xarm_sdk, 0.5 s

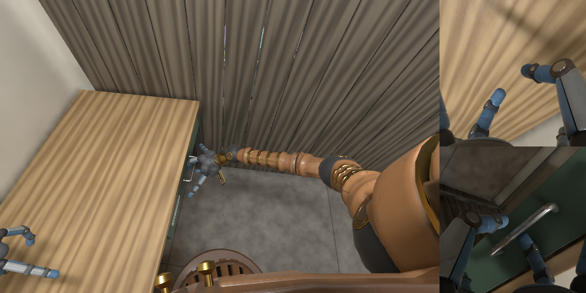R 631 -21 729, 27 65 -71, 28 65 70, 28, tips 0 -23 179, 146 0 158, 0 24 179, -144 0 160. L 343 556 997, 13 -6 -99, -79 60 -14, 44, tips 0 32 179, 146 0 157, 0 -32 179, -146 0 157. Base. Head -15 57. Camera 102 -16 1739, 52 -14 -84, -26 -97 0
right.set_servo_cartesian([630.9, -21.4, 728.9, 135.3, -0.1, 157.0])
right.set_gripper_position(121)
right.move_thumb(0.0, -23.5, 178.9)
right.move_index(145.7, 0.2, 157.5)
right.move_middle(0.3, 23.8, 179.4)
right.move_ring(-143.8, 0.0, 159.6)
left.set_servo_cartesian([343.0, 555.9, 997.3, -172.0, 1.9, -126.7])
left.set_gripper_position(191)
left.move_thumb(0.0, 31.9, 178.9)
left.move_index(146.1, 0.0, 157.3)
left.move_middle(-0.4, -31.6, 178.6)
left.move_ring(-146.2, -0.1, 157.2)
base.move(0.0, 0.0, 0.0)
head.move(-15.0, 57.0)

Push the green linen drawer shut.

right.set_servo_cartesian([632.6, -17.2, 728.3, 135.2, -0.1, 157.0])
right.set_gripper_position(120)
right.move_thumb(0.0, -23.3, 178.9)
right.move_index(146.1, 0.2, 157.2)
right.move_middle(-0.1, 24.5, 179.3)
right.move_ring(-147.2, 0.0, 156.3)
left.set_servo_cartesian([343.1, 555.9, 997.3, -172.0, 1.9, -126.7])
left.move_thumb(0.0, 31.5, 178.9)
left.move_index(146.0, 0.0, 157.6)
left.move_middle(-0.4, -31.2, 178.6)
left.move_ring(-146.2, -0.1, 157.3)
